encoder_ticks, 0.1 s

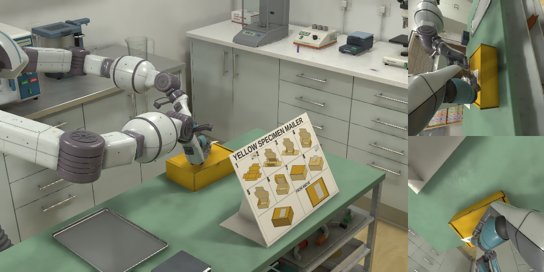R joints 94 20 -95 84 86 -39 171, 786 215 1008, 32 93 -20, -6 -19 -98, 0, tips 22 50 153, 25 67 154, 8 55 82. L joints 63 65 -56 97 100 -37 -91, 759 350 980, 67 1 -74, -3 100 -1, 0, tips 44 -96 117, 39 -137 149, 7 -50 80. Torso joints 528. Base. Camera 886 -1625 1905, -5 90 -42, 100 5 -2
3123,2273,966,3002,3024,1604,3996,0,22,50,153,25,67,154,8,55,82,2764,2789,1408,3149,3189,1627,1018,0,44,-96,117,39,-137,149,7,-50,80,528,0,0,2048

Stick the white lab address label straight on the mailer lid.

3125,2273,968,3003,3025,1602,3997,0,22,49,152,25,68,154,8,55,82,2767,2788,1404,3150,3178,1627,1024,0,45,-96,118,42,-136,150,7,-50,80,528,0,0,2048
